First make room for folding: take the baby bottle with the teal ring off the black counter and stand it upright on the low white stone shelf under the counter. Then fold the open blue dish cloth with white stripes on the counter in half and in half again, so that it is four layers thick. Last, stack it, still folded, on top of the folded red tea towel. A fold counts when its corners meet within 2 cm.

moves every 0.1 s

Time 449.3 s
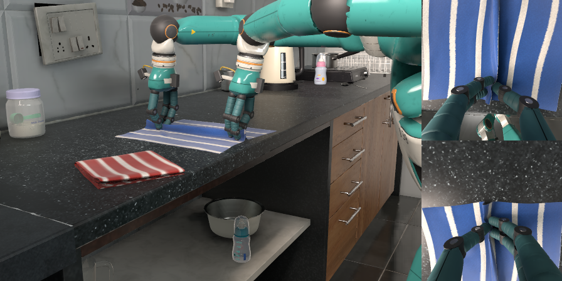C512 R468552541492599510555496583000t500490647i512503648m488503647e539496570 L515553511482598505555505584000t500508646i512496648m488486646e552488439

Rt500503499m500499500 Lt500498499m500505500
Rt500515493i500488494m500490495 Lt500500499m500505500
Rt500526485i500479488m500481490 Lt500500499m500505500
Rt500533478i500473483m500474485 Lm500505500
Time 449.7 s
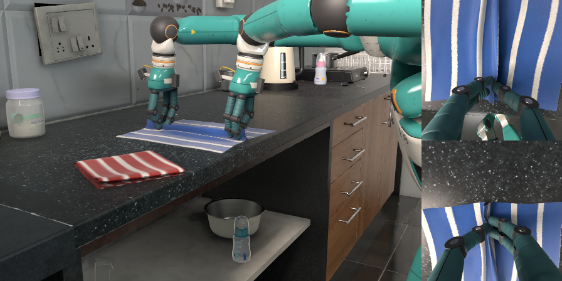C512 R468552541492599510555496583000t500491646i512502648m488502646e539496570 L515553511482598506555505584000t500509646i512497648m488490646e552488439

Rm500475485
Lm500505500
hold
Lm500505500
Lm500505500
Lm500505500
Lm500503500
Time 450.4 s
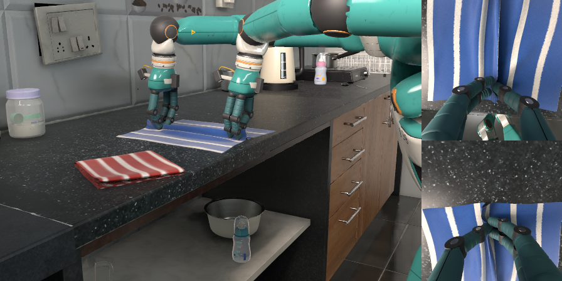C512 R468552541492599510555496583000t500492646i512502647m488502646e539496570 L514553511482598505555506584000t500509646i512497648m488493647e552488439

Lt500487494i500512494m500509496
Lt500476486i500521488m500517491
Lt500469479i500528483m500524487
Li500527483
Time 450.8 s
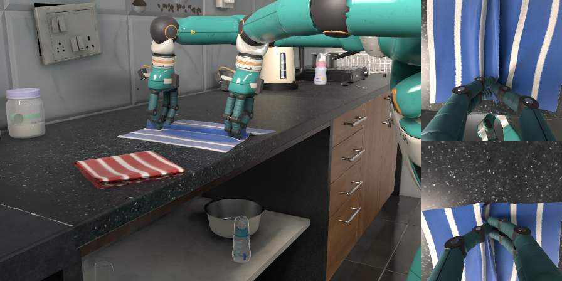C512 R468552541492599510555496584000t500492646i512502647m488502646e539496570 L514553511482598505555506584000t500507645i512498648m488495645e552488439

Lm500522488
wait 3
R500502501t500528482i500478486m500479488
R500500501t500513492i500494494m500495495
Rt500493499i500513499m500513500
R499499501t500486500i500519500m500519501
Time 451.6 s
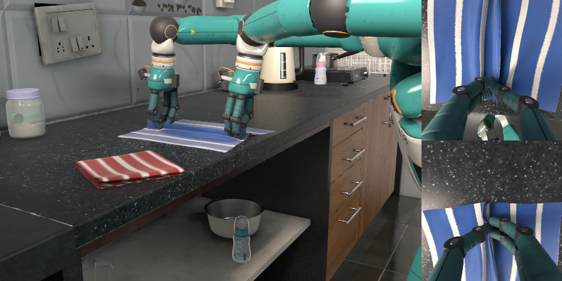C512 R468552541492599511555495583000t500492644i512505646m488504645e539496570 L514553511482598505555505584000t500507645i512498647m488495645e552488439

R499498501499500499500t500483501i500520500m500520501
R499497501498500498500t500489501i500512501m500512501
R500498501497500497500t500497500i500504500m500504500
R500498502496500496500
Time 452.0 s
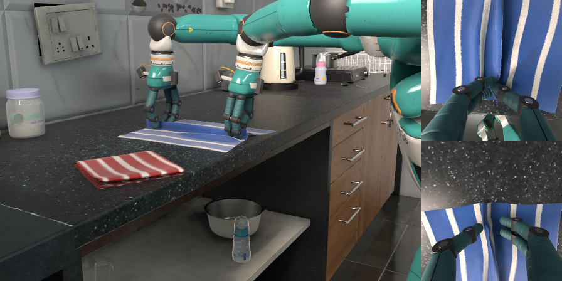C512 R468551541495600508555496584028t500476645i512522646m488522647e539495570 L514553511482598505555505584000t500507645i512498647m488495645e552488439

R500497502495500495500
R500497503496500495500
R500499502498500497500
R500500501
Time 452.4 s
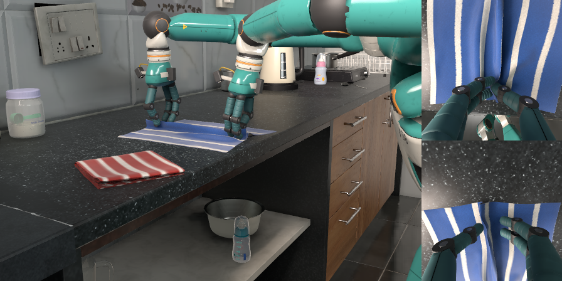C512 R469549542501600502554497584028t500477645i512522646m488522647e537496568 L514553511482598505555505584000t500507645i512498647m488495645e552488439

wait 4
R499502501
hold
hold
hold
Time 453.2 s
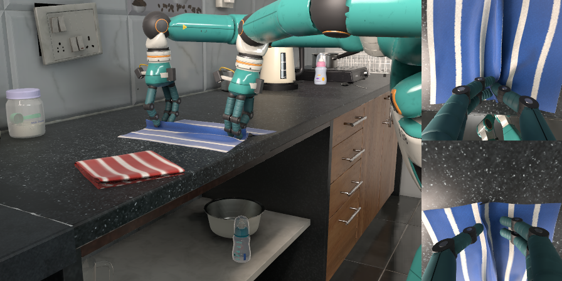C512 R469550542501600502554497584028t500477645i512522646m488522647e537496568 L514553511482598505555505584000t500507645i512498647m488495645e552488439

R500502502499501500500t500498500i500502500m500502500
R501503502
R501504502
R500506501
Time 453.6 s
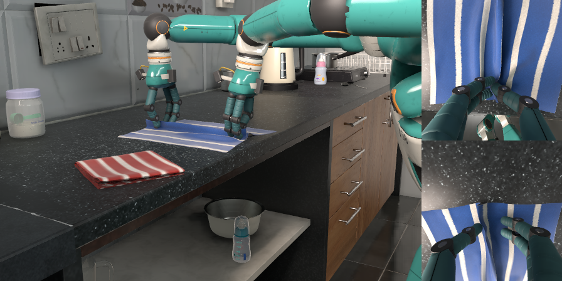C512 R469551543501600502555498583031t500475645i512524646m488524647e538496569 L514553511482598505555505584000t500507645i512498647m488495645e552488439

R500508501
R500508500
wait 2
Rt500498501
Rt500502501i500496500m500496500
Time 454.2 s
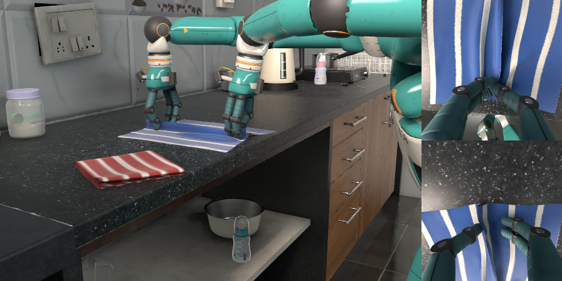C512 R469552543501600501555499583031t500476645i512524646m488524647e538497569 L514553511482598505555505584000t500507645i512498647m488495645e552488439

Rt500503501i500495500m500495500
Rt500504500m500495500
Rt500504500i500495500m500495500
Rt500504500i500495500m500495500
